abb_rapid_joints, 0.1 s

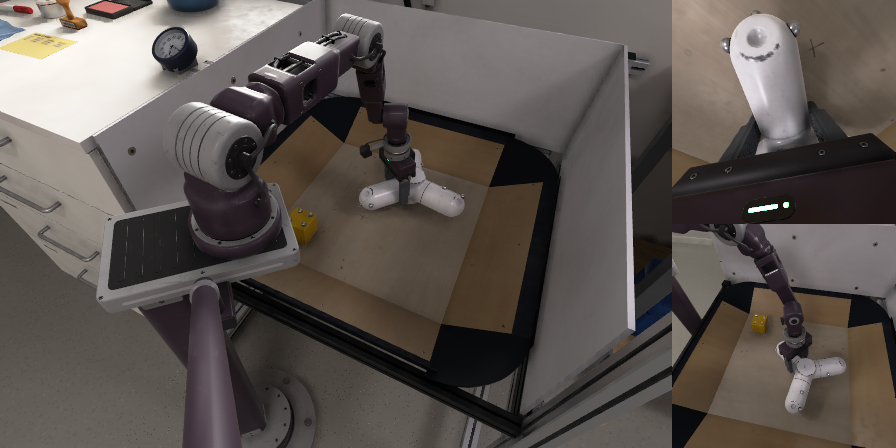R joints -40 85 3 70 -21 19 55, 532 291 66, 14 2 -99, -9 100 1, 65. Camera 134 -385 785, 21 63 -74, 95 -31 0
MoveAbsJ [-40.2,84.9,2.6,70.4,-21.4,18.9,55.2], vmax, fine, tool0;
g_MoveTo 65.3;

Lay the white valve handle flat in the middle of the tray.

MoveAbsJ [-46.7,80.9,-2.7,85.2,-16.7,8.2,58.0], vmax, fine, tool0;
g_MoveTo 51.7;
